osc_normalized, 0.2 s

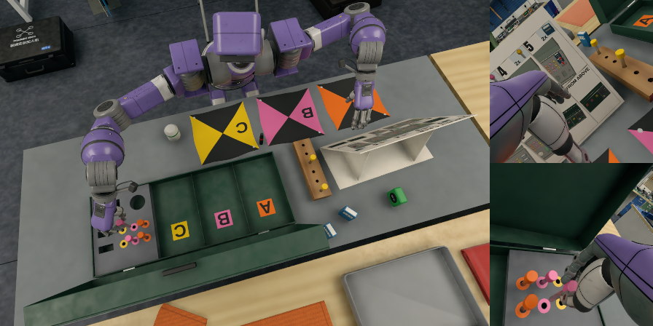R 565 -526 151, -1 0 -100, 83 -56 0, 12, tips 15 31 124, 24 55 125, 6 61 125, -10 43 56. L 380 359 152, 0 0 -100, -98 17 0, 96, tips 15 12 123, 21 -106 124, 4 -106 125, -13 -107 122. Base. Camera 815 -153 1022, -37 8 -93, 26 97 -2

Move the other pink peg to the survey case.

[-0.003, -0.003, -0.067, 0.000, 0.000, 0.000, 1.00, 0.000, 0.000, 0.000, 0.000, 0.000, 0.000, 0.001, -0.008, -0.005, 0.000, 0.000, 0.000, 0.000, 0.000, 0.000, 0.000, 0.000, 0.000, -1.00, 0.000, 0.000, 0.000, 0.000, 0.000, 0.000, 0.000, 0.000, 0.000, 0.000, 0.000, 0.000, 0.000, 0.000, 0.000]
